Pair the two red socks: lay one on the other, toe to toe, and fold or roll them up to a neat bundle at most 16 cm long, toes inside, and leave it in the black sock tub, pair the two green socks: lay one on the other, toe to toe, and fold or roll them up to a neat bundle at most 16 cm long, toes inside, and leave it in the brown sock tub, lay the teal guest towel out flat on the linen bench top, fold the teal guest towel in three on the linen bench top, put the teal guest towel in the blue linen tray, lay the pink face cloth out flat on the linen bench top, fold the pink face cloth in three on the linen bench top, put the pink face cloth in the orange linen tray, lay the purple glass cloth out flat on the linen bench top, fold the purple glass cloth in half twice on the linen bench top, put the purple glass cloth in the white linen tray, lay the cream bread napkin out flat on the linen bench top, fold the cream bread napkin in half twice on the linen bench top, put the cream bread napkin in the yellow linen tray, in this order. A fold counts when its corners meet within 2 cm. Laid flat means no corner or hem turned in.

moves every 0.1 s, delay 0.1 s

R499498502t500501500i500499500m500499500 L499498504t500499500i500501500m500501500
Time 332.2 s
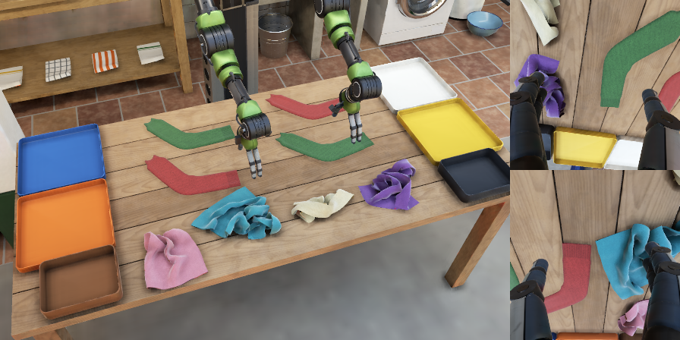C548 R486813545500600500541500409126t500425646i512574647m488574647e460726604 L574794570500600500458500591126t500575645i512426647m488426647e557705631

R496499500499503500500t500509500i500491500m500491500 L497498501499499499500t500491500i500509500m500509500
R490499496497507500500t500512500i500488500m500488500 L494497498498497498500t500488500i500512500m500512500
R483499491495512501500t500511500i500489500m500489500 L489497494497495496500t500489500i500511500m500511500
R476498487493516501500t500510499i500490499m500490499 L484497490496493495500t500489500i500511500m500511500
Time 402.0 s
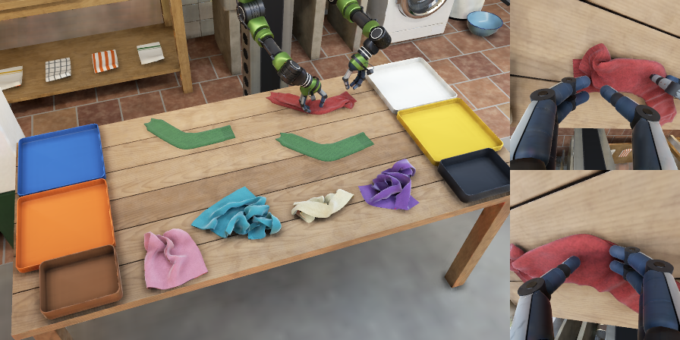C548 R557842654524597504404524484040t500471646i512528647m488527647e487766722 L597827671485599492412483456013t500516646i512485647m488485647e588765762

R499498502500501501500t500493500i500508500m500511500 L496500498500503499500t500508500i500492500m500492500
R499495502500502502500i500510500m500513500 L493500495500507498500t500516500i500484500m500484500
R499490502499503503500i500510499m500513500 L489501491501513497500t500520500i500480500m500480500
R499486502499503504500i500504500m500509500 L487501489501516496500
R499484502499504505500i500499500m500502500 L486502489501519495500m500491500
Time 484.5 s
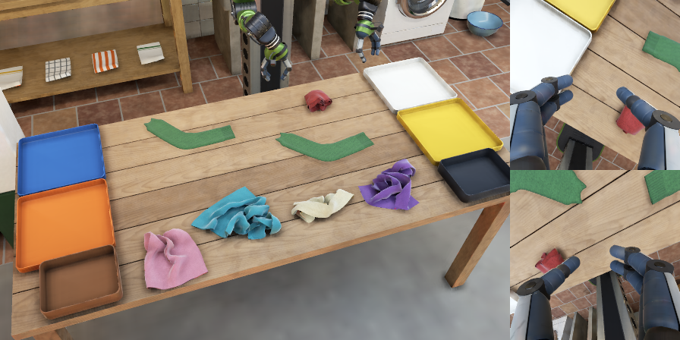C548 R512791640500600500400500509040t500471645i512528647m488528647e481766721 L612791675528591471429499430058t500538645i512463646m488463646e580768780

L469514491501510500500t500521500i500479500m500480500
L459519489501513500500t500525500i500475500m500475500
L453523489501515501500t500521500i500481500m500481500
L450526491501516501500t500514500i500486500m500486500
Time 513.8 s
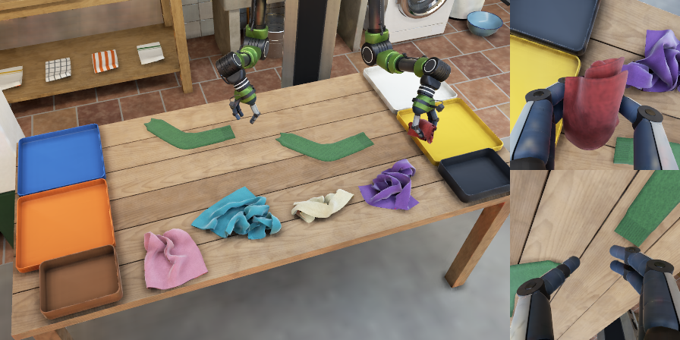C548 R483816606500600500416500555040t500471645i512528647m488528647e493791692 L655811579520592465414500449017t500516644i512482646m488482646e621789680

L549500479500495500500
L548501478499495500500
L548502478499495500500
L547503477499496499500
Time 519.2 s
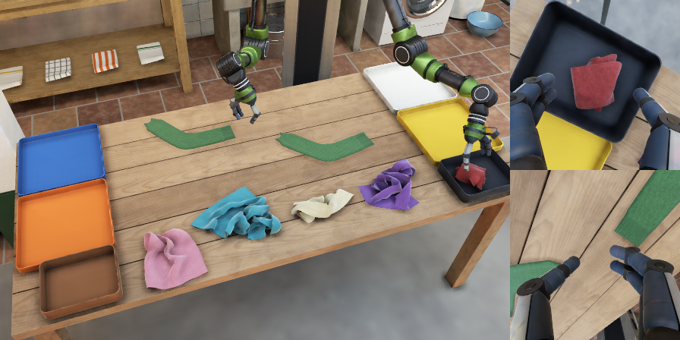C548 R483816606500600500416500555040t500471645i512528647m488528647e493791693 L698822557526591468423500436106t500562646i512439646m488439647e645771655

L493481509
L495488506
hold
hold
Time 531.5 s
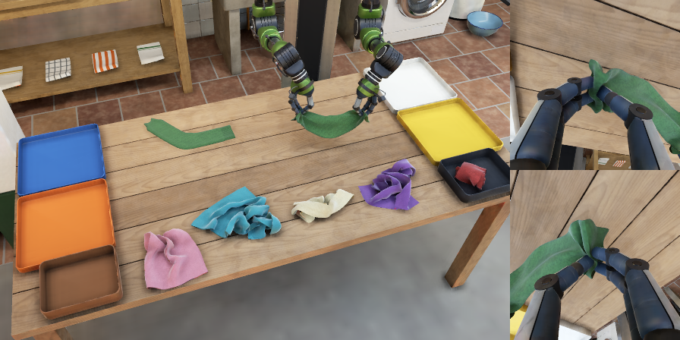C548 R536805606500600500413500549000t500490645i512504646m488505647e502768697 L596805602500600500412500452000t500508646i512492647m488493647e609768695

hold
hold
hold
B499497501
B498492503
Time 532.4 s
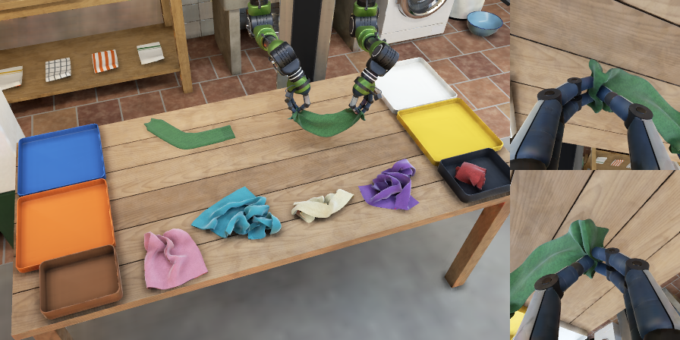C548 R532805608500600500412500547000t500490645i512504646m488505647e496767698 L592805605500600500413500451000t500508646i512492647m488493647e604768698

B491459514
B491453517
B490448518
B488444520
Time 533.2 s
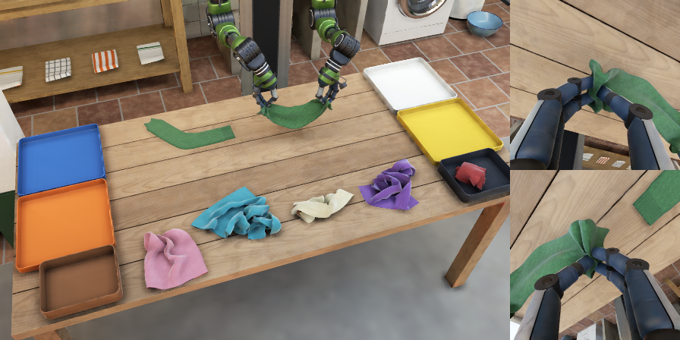C548 R499805616500600500407500537000t500490645i512504646m488505647e456767702 L559805621500600500419500441000t500508646i512492647m488493647e563768713

B486431524
B486430524
B486430525
B486431525
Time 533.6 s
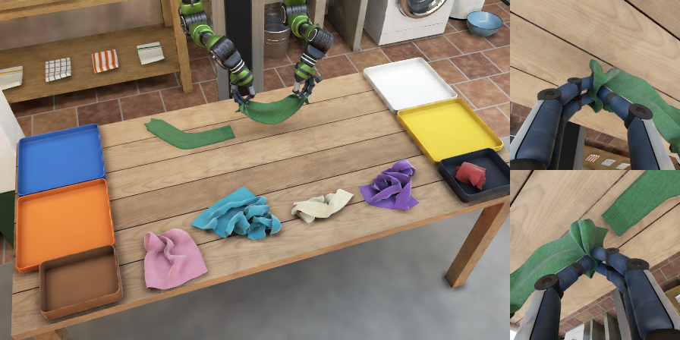C548 R477805620500600500405500530000t500490645i512504646m488505647e428767702 L537805629500600500424500435000t500508646i512492647m488493647e534768721

B487433524
B487435522
B487438522
B488441521
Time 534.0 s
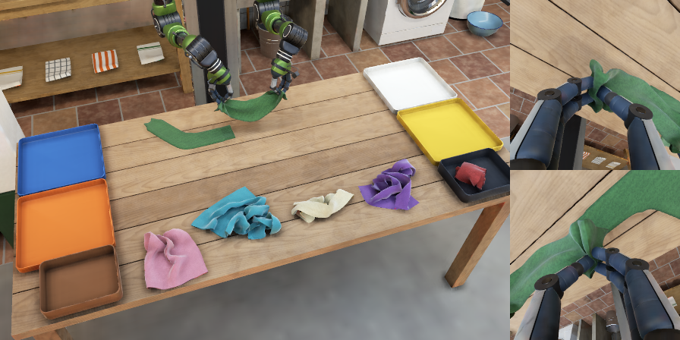C548 R456805622500600500403500523000t500490645i512504646m488505647e401767700 L515805635500600500428500430000t500508646i512492647m488493647e505768727

B489445519
B490449517
B491455516
B492461514
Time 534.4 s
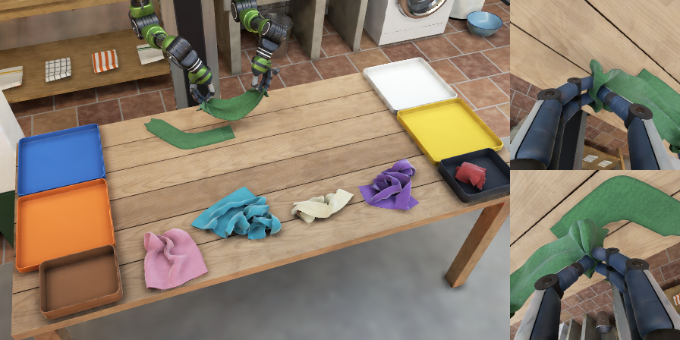C548 R438805622500600500402500517000t500490645i512504646m488504647e378767697 L496804639500600500433500426000t500508646i512492647m488493647e481768730

B493467512
B494473510
B495479507
B497486505
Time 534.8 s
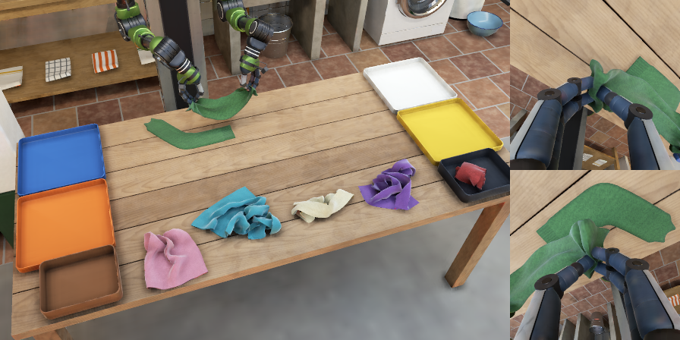C548 R428805622500600500401500514000t500490645i512504646m488504647e365767694 L486804640500600500435500424000t500508646i512492647m488493647e466768731

B499493503
hold
hold
hold
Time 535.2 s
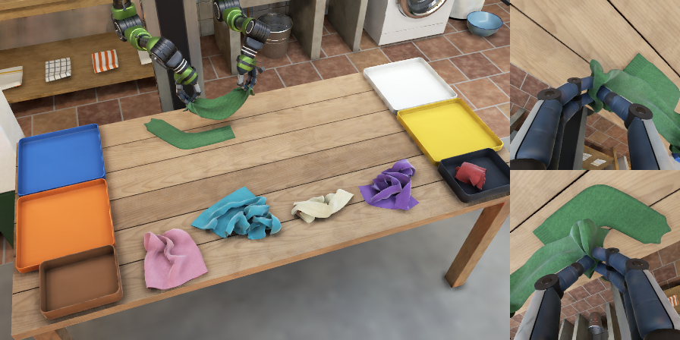C548 R427805622500600500401500513000t500490645i512504646m488504647e361767693 L484805641500600500436500423000t500508646i512492647m488493647e462768731

hold
hold
hold
hold
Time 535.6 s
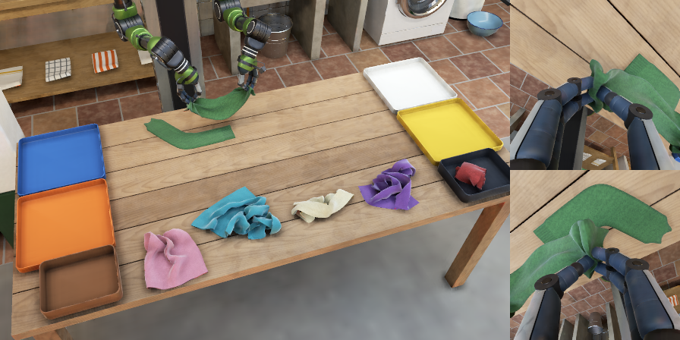C548 R427805622500600500401500513000t500490645i512504646m488504647e361767694 L484805641500600500436500423000t500508646i512492647m488493647e462768732

hold
hold
hold
hold
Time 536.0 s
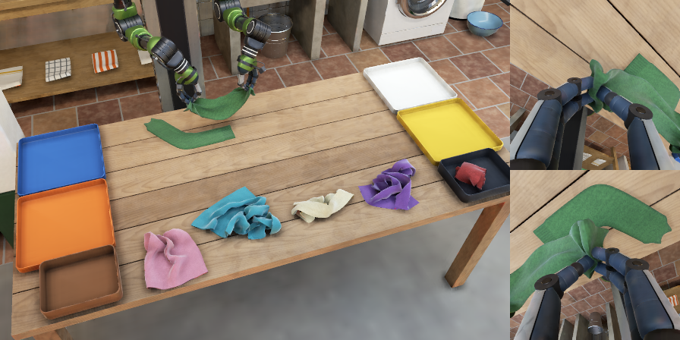C548 R427805622500600500401500513000t500490645i512504646m488504647e361767694 L484805641500600500436500423000t500508646i512492647m488493647e462768732

hold
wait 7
R494501500500502500500 L494501495500502500500
R487503498500505500500 L487503488500505500500
R479505495500508500500 L479506478500508500500
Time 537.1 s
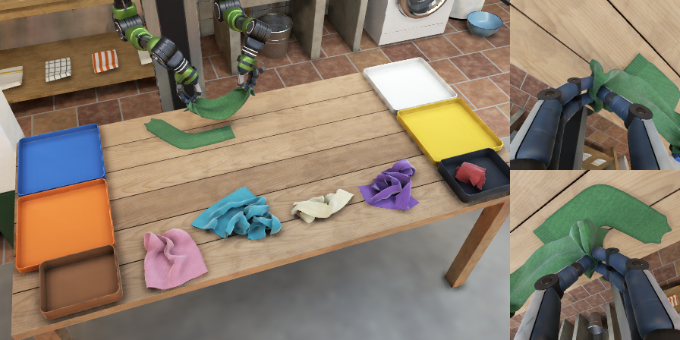C548 R427805622500600500401500514000t500490645i512504646m488504647e361767694 L484805640500600500435500424000t500508646i512492647m488493647e462768731

R473507493500511500500 L473508471500511500500
R469509492500512500500 L469509466500513500500
R467509492499513500500 L467509464499514500500
R466509492499514500500 L467510464499514500500
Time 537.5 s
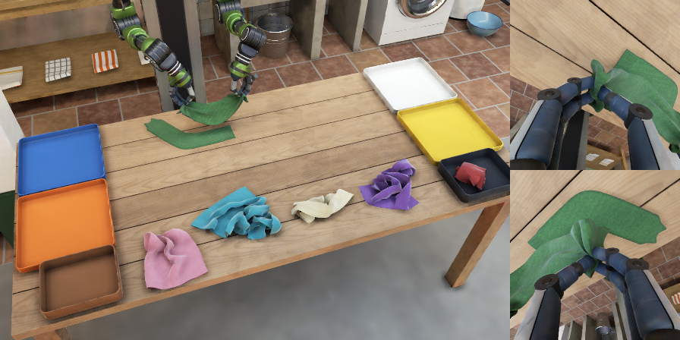C548 R419807620500600501403500524000t500490645i512504646m488504647e359768696 L477807632500600500428500431000t500508646i512492647m488493647e463767725

R466510492499514500500 L467510464499514500500
R467509491500513500500 L467510464500513500500
R467509491500513500500 L467509464500513501500
R466509491500513501500 L468509464500513501500
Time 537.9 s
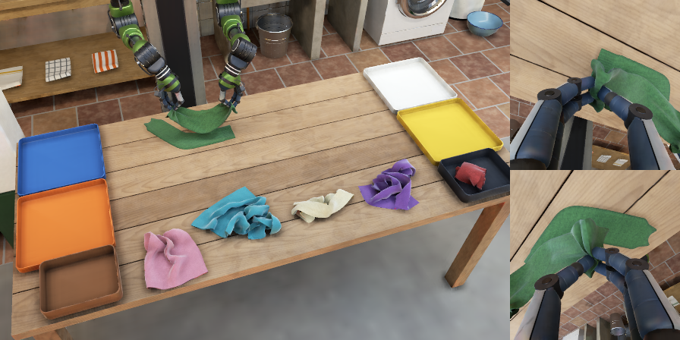C548 R409811616501600500408500538000t500490645i512504646m488504647e356768700 L466811620500600500418501443000t500508646i512492647m488493647e463765714

R466510492500514501500 L468509464499514501500
R468509493500513501500 L470509466499513500500
R472508494499512500500 L472508469499512500500
R477506495499509500500 L477506475499510500500
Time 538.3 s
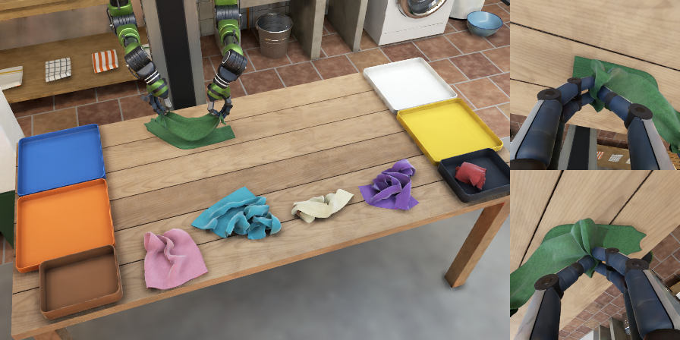C548 R398814613500600501414500552000t500490645i512504646m488504647e354768703 L456814608500600501410500456000t500508646i512492647m488493647e463760701

R482504496499507500500 L482504481499507500500
R489502498 L490502489
hold
R498500501500501501500 L498500499500501501500
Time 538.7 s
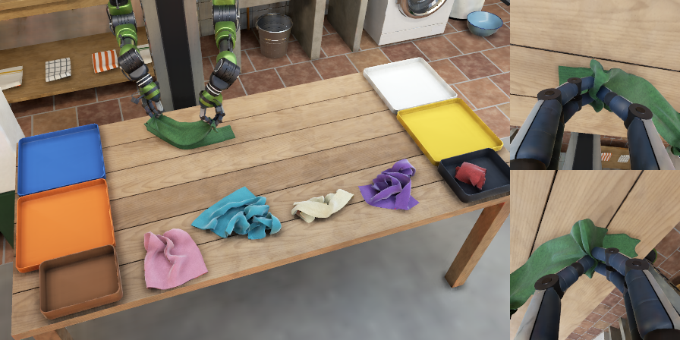C548 R392816611501600500419501559000t500490645i512504646m488505647e353768705 L450816600500600500407500464000t500508646i512492647m488493647e461756693

hold
L500499501
hold
R500500501 L501500501
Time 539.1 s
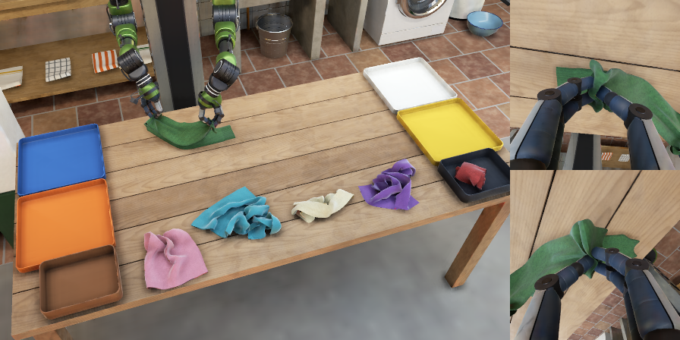C548 R391816611500600500420500560000t500490645i512504646m488505647e353768705 L450816600500600500406500465000t500508646i512492647m488493647e461756692

R501504501501500501500 L501503502500500498500
R501510501502500502500 L501508503500500497500
R502517502502500503500 L501515504501501496500
R502522504502500503500 L502521506501501496500
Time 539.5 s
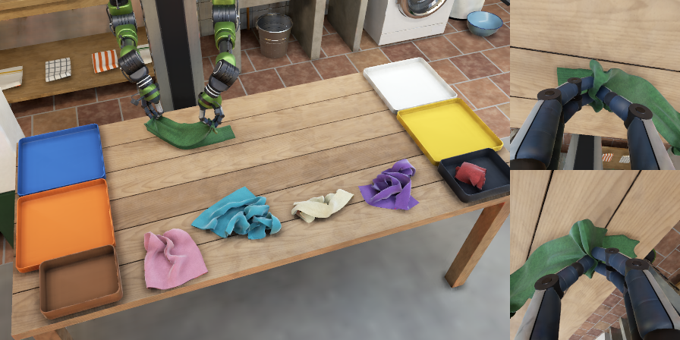C548 R391818611498600501420498560000t500490645i512504646m488505647e354768704 L450818600501600500406502465000t500508646i512492647m488493647e461756693

R503524508502500502500 L503524509
R503525512 L503524513500500498500
R503525515 L503524515
R503524518 L503524517
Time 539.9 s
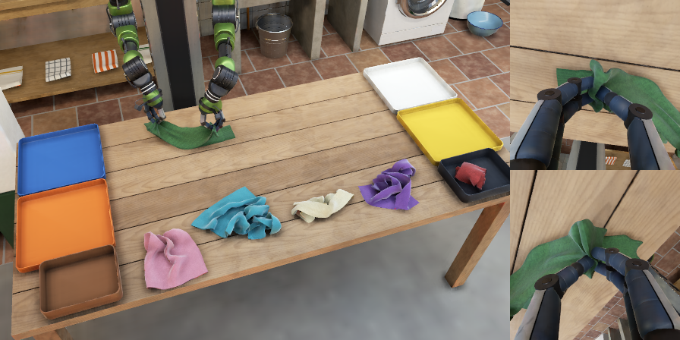C548 R392826614496600503420495560000t500490645i512504646m488505647e354768704 L451825603505600501406505466000t500508646i512492647m488493647e461756694

R503523519 L503524517
R504523519 L503523518
R504523519 L504523519
R504522519 L504522518
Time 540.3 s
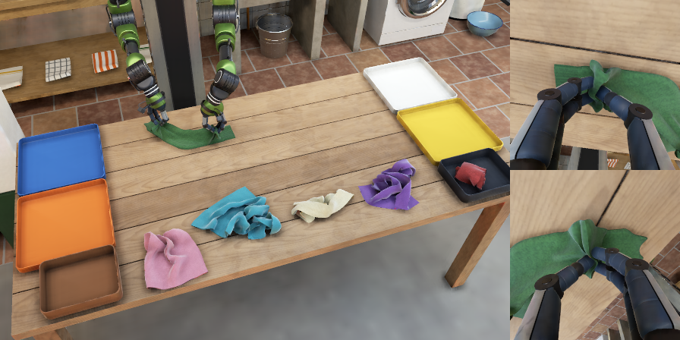C548 R393833619496600504420495560000t500490645i512504646m488505647e352768708 L452833608505600501406505466000t500508646i512492647m488493647e461759698

R504520518 L504521518
R503519517 L503519516
R503516513 L502515514
R502512510 L502512511
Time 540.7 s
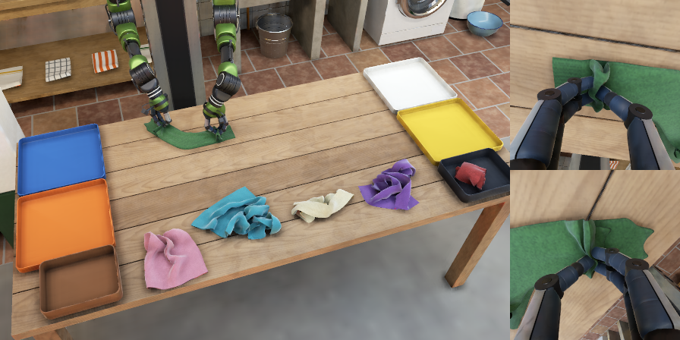C548 R394840625496600503420495560000t500490645i512504646m488505647e351768712 L453840613505600501406505465000t500508646i512492647m488493647e461760702

R501508507
hold
L500501502
hold
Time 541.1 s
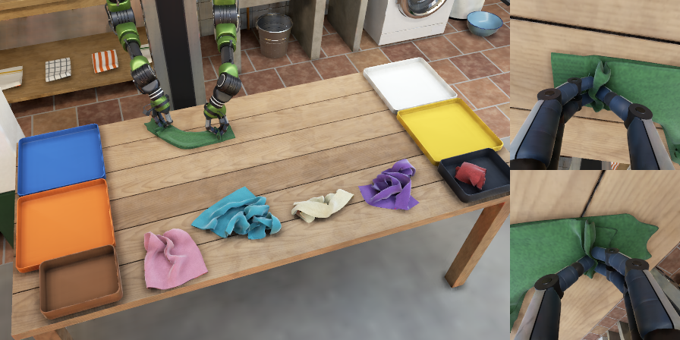C548 R395843626496600503420495560000t500490645i512504646m488505647e350768713 L453842615505600501406505465000t500508646i512492647m488493647e461761703

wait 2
R500502501499500499500 L500502501500500502500
R499504501498501498500 L501504501499500503500
R499504501498501498500 L501504501499500503500
hold
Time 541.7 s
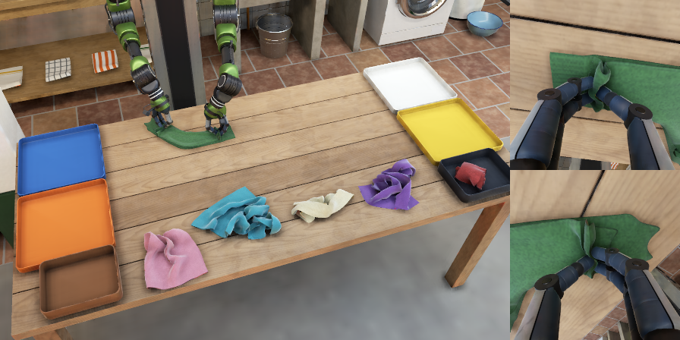C548 R395843627497600503420496560000t500490645i512504646m488505647e350768714 L453843615503600501406504465000t500508646i512492647m488493647e461761703

R500501501499500499500
R500501501
hold
hold
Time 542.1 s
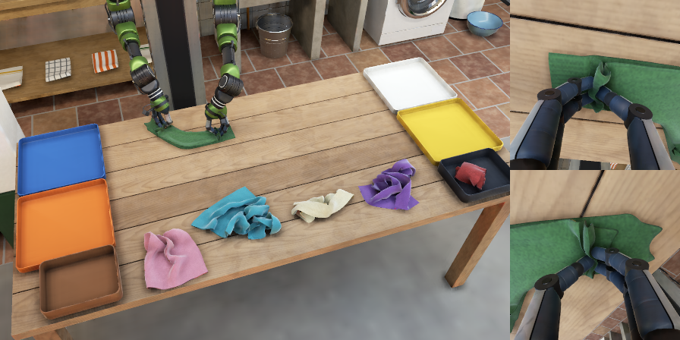C548 R395844627499600501420498560000t500490645i512504646m488505647e350768714 L453844615502600500406502465000t500508646i512492647m488493646e461761703

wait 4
Rt500499500i500503500m500503500
hold
Ri500505502m500504501
Ri500506502m500506502
Ri500506502m500506502
Ri500506502m500506502
Ri500506502m500506502
Ri500506502m500506502
Ri500506502
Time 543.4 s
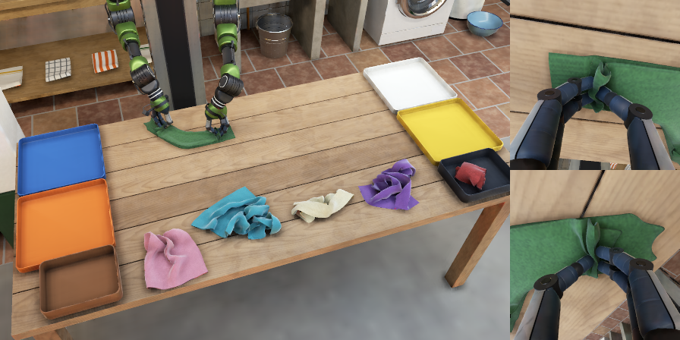C548 R395844626499600501420498560004t500490645i512511648m488511648e349768714 L453844615502600500406502465000t500508646i512492647m488493646e461761703

Ri500506502m500505502
Rm500505501
Rm500505501
Ri500505501m500505501
Rm500506501
Ri500505501 Lt500503500i500497500m500497500
Ri500506502m500506502
Rm500506502 Li500494502m500494502
Ri500506502m500506502 Li500494502m500494502
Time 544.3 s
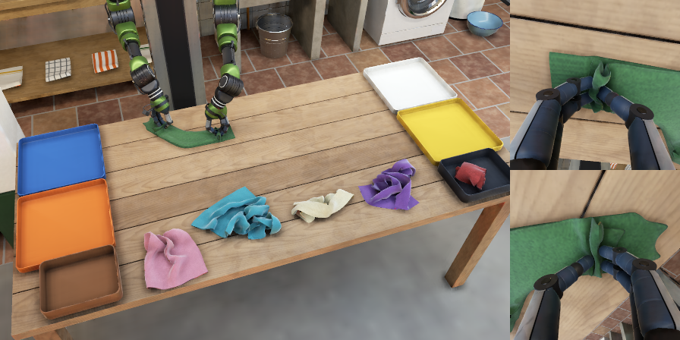C548 R395844626499600501420498560008t500490645i512514649m488515649e350768714 L453844615502600500406502465001t500509645i512491647m488492646e461761703

Li500494502m500494502
Ri500505501 Li500494502m500494502
Ri500505501m500505501 Li500494502m500494502
Ri500505501 Li500494502m500494502
Ri500505501m500505501 Li500494502m500494502
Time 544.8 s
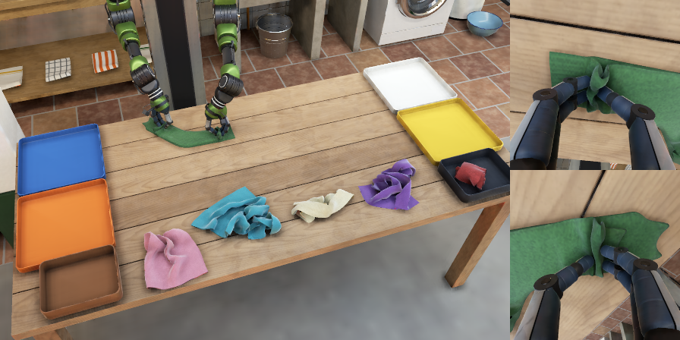C548 R395843626499600501420498560010t500490645i512517649m488517649e350768714 L453844615502600500406502465008t500510645i512485649m488485649e461761703

Ri500506501m500506501 Li500494501
Li500494501
Ri500506501m500506501 Li500494501m500495501
Ri500506501m500506501 Li500494501
Ri500506501m500506501 Li500494501m500495501
Ri500506501m500506501 Li500494501m500495501
Ri500506501m500506501 Li500494501m500495501
Ri500506501m500506501 Li500494501m500495501
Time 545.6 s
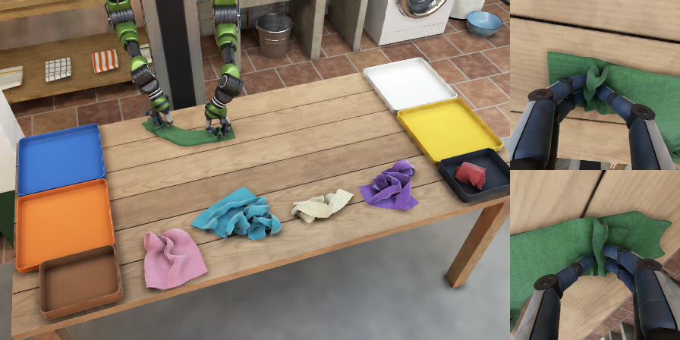C548 R395843626499600501420498560015t500490645i512521649m488522649e350768714 L453844615502600500406502465013t500510645i512479649m488482649e461761703

Ri500506501m500506501 Li500494501m500494501
Ri500506501m500506501 Li500494501
Ri500506501m500506501 Li500494501m500494501
Ri500506501m500506501 Li500494501m500494501
Ri500506501m500506501 Li500494501
Ri500506501m500506501 Li500494501m500494501
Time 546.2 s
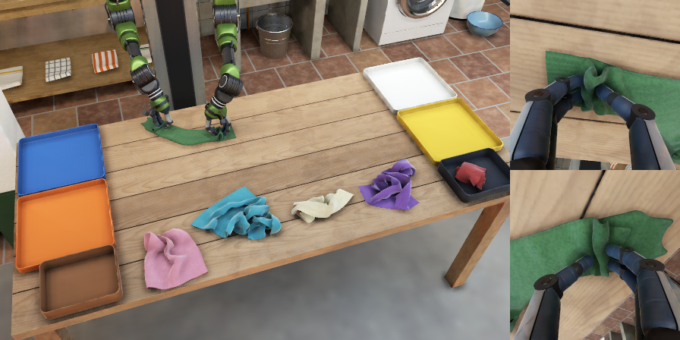C548 R395843626499600501420498560018t500490645i512524649m488525650e350768714 L453843615502600500406502465016t500510645i512476650m488478650e461761703

Ri500506501m500506501 Li500494501
Ri500506501m500506501 Li500494501m500494501
Ri500506501m500506501 Li500494501
Ri500506501m500506501 Li500494501m500494501
Ri500506501m500506501
Ri500506501m500506501 Li500494501m500494501
R499502502501500502500i500506501m500506501 L500501501501500498500
R500501501503500504500i500506501 L500501501502500496500m500494501
R500501501503500504500i500506501m500506501 L500500501502500495500
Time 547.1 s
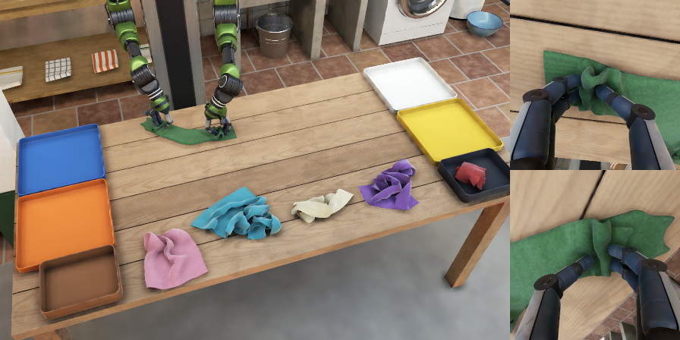C548 R395843626498600501420498560021t500490645i512527650m488528650e350768714 L453843615502600501406502465020t500510645i512472650m488475650e461761703

Ri500506501 Li500495500
Ri500506500m500505500 Li500495500m500495500
Rm500505500 Li500495500m500495500
Ri500505500 Li500495500m500495500
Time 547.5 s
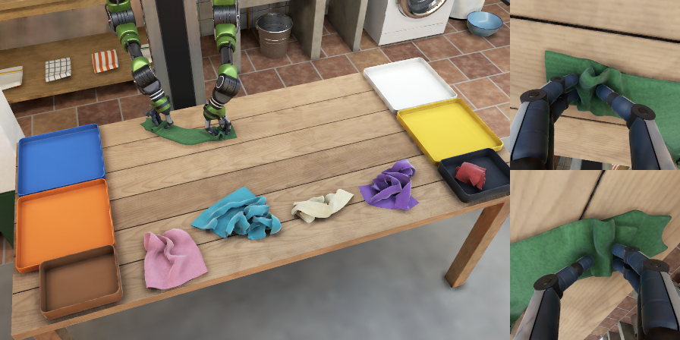C548 R395844626495600504420493560025t500490645i512531650m488532650e350768712 L453844615507600502406507466024t500510646i512468650m488471650e461761703

Ri500505500m500505500 L500500501i500495500m500495500
Ri500505500m500505500 Li500495500m500495500
Ri500505500 Li500495500m500495500
Ri500505500m500505500 Lm500495500
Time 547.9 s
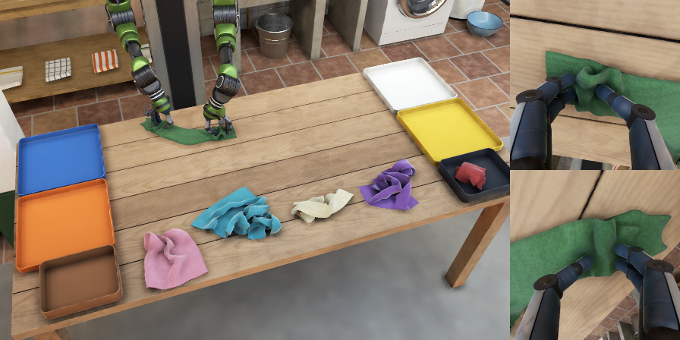C548 R395844626495600504420493560030t500489645i512536650m488536650e350768712 L453844615507600502406507466029t500511646i512463650m488466650e461761703

Ri500505500 Li500496500m500495500
Ri500505500m500504500 Lm500496500
Ri500505499m500504499 Li500496499m500496499
Rm500504499 Lm500496499
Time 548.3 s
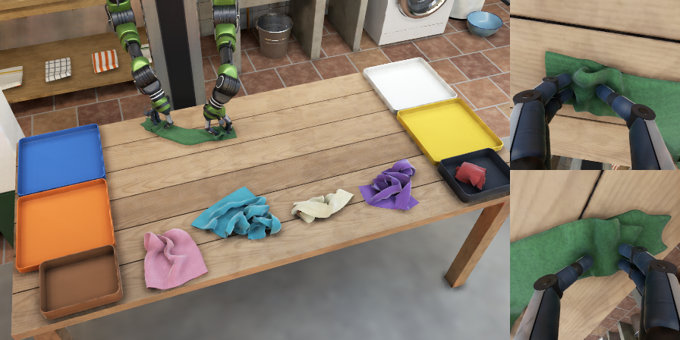C548 R395844626495600504420493560034t500489645i512540650m488540650e350768712 L453844615507600502406507466034t500511646i512459650m488461650e461761703

Ri500504499m500504499 Li500497499m500496499
Ri500505499m500505499 Li500496499m500495499
Ri500506499m500505499 Li500495499m500495499
Ri500506499m500505499 Li500495499m500495499
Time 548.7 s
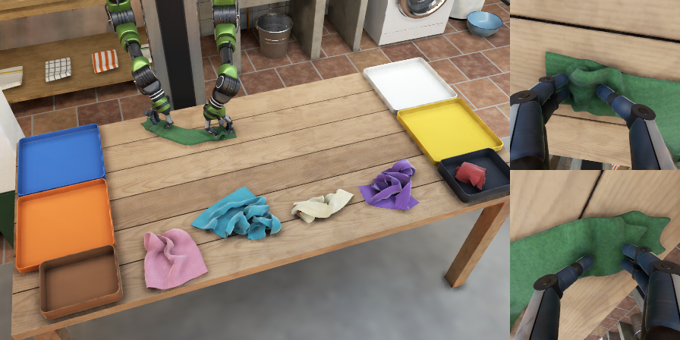C548 R395844626495600504420493560038t500489645i512545649m488545649e350768712 L453844615507600502406507466038t500511646i512455649m488456649e461761703

Ri500506499m500505499 Li500495499m500494499
Ri500506499m500505499 Li500495499m500494499
Ri500505499m500505499 Li500495499m500494499
Ri500505499m500505499 Li500495499m500495499
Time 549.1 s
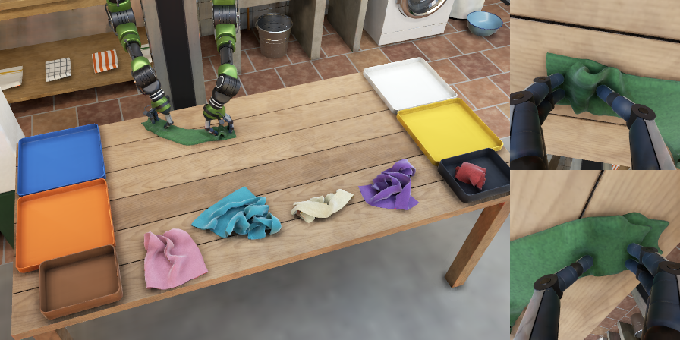C548 R395844626495600504420493560045t500489645i512552648m488550648e350768712 L453844615507600502406507466044t500511646i512449648m488450648e461761703

Ri500504499m500505499 Li500495499m500495499
Rm500504499 Li500496499m500496499
hold
R500499501501500501500 L500500501500500499500
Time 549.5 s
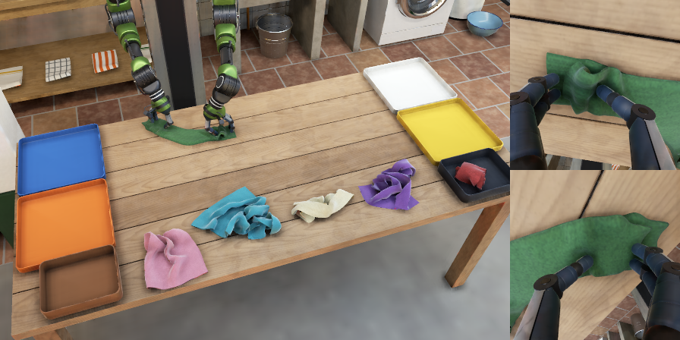C548 R395844626495600504420493560050t500489645i512557647m488556647e350768712 L453844615507600502406507466050t500511646i512444647m488444647e461761703

R500499500502500502500m500501500 L500500501501500498500
hold
R500500500501500502500 L500500501500500498500
hold
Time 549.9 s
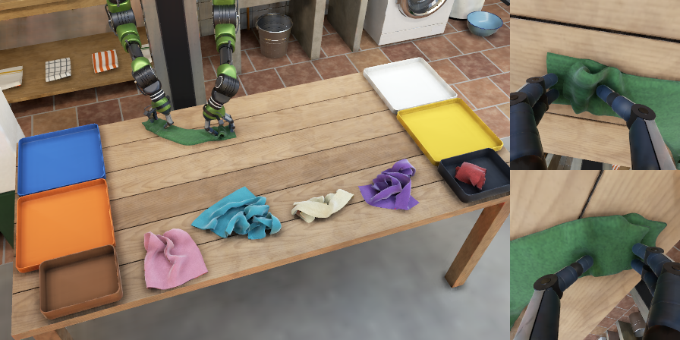C548 R395844626493600506420491560051t500489645i512557647m488557647e351768711 L453844615508600503407509466050t500511646i512443647m488443647e460761702

hold
hold
R500499501501500501500 L500499501501500497500
R500499501502500502500 L499499500502500494500
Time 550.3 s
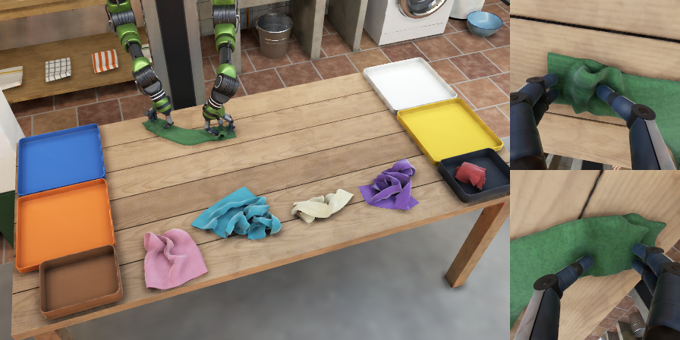C548 R395844626492600506420490560051t500489645i512557647m488557647e351768711 L453844616509600503407510466051t500511646i512443647m488443647e460761703

R500499500503500503500 L498499500504500490500
R500499500503500504500 L497499500505500487500
R500499500503500505500 L497499500505500485500
R501500500504500505500 L497499500505500484500
